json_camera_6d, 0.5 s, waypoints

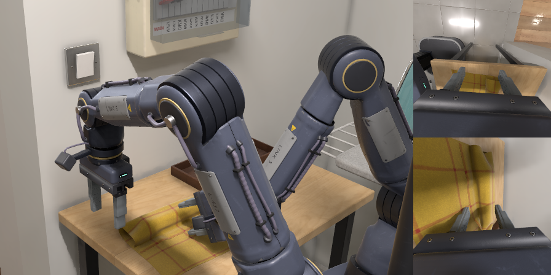R -38 178 1226, -60 21 77, -34 -94 -1, 53. L -192 146 1072, -4 91 42, -69 -33 65, 70. Base. Camera 722, 4 -91 -42
{"right": {"position": [-0.038, 0.178, 1.226], "rotation": [-0.722, 0.263, -0.640, -0.336, -0.942, -0.008], "gripper": 0.053}, "left": {"position": [-0.192, 0.146, 1.072], "rotation": [-0.726, 0.263, -0.635, -0.686, -0.327, 0.650], "gripper": 0.070}, "base": [0.000, 0.000, 0.000]}

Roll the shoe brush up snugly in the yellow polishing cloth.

{"right": {"position": [-0.044, 0.170, 1.230], "rotation": [-0.723, 0.266, -0.638, -0.411, -0.907, 0.087], "gripper": 0.073}, "left": {"position": [-0.192, 0.146, 1.072], "rotation": [-0.726, 0.263, -0.635, -0.686, -0.327, 0.650], "gripper": 0.070}, "base": [0.000, 0.000, 0.000]}
